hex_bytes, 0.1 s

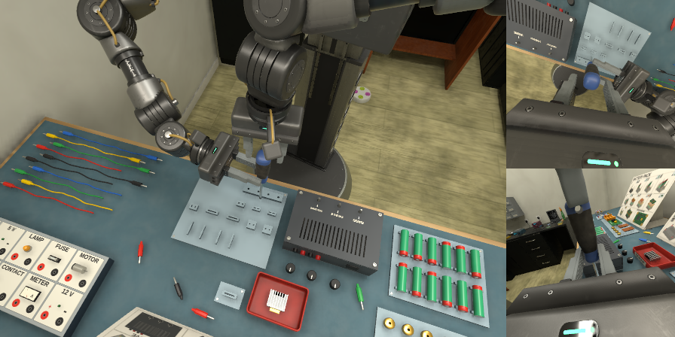R 4 548 323, 91 9 -40, -40 1 -92, 26. L 15 462 320, -2 100 2, -98 -3 20, 50. Base. Camera 719, -1 85 53, 100 2 0

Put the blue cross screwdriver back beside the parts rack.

800800800800800800FEF8027F87CD8008008008B3800800800
